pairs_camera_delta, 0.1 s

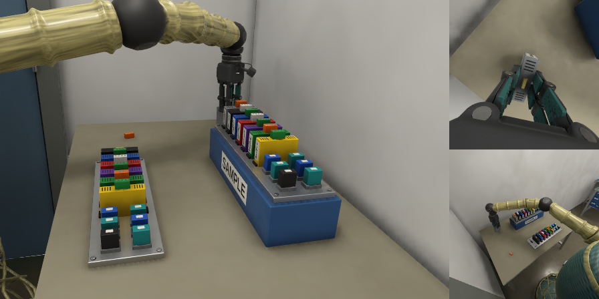R 16 -144 1278, -4 93 36, -64 26 -73, 25. Base. Camera 435, 5 -93 -37

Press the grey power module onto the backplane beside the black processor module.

position x=-33 y=+7 z=-34 rotation rx=-0.6 ry=+13.5 rz=+5.9 grip=-25 | base forward=+0 left=+0 turn_left=+0.0
